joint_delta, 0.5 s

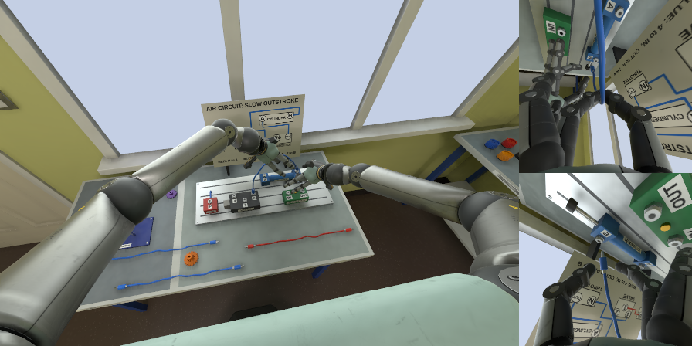R joints 40 54 -71 85 -14 -19 -45, 662 -303 131, 68 21 -70, -58 74 -34, 29, tips 0 -24 145, 23 101 131, 0 22 147, -23 102 129. L joints 61 1 -69 60 -46 -25 -43, 670 -182 244, 37 -52 -77, 91 35 21, 0, tips 0 3 145, 23 -78 145, 0 -7 148, -23 -77 145. Torso joints 926. Base. Camera 130 -16 846, 61 -11 -79, -18 -98 0

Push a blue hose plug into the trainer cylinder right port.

R520453493461478448490501t500500500i500503497m500500500r500499501 Lt500472481i500500500m500544465r500499500 B500500500
